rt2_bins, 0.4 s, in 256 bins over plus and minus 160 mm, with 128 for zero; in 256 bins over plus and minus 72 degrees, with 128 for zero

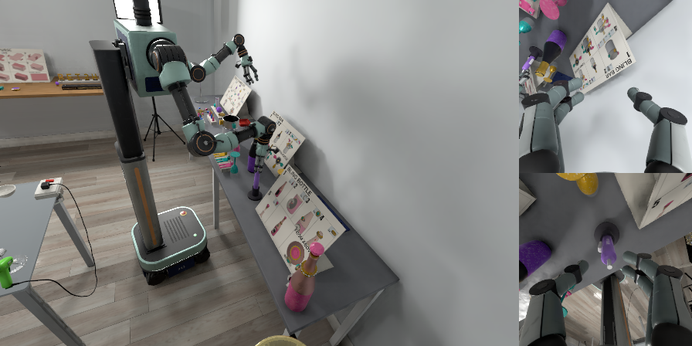R 414 -407 195, -4 2 -100, -64 -76 1, 48, tips 0 -33 145, 12 32 146, -12 32 146. L 677 94 467, 27 -47 -84, 87 50 1, 64, tips 0 41 145, 12 -40 146, -12 -39 147. Base. Camera -196 -1190 899, 50 63 -60, 83 -55 10

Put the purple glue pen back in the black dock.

0 116 141 167 128 128 128 158 128 128 128 128 128 128 128 128 128 128 128 128 128 128 128 125 128 128 128 128 128 128 128 128 128 128 128 128
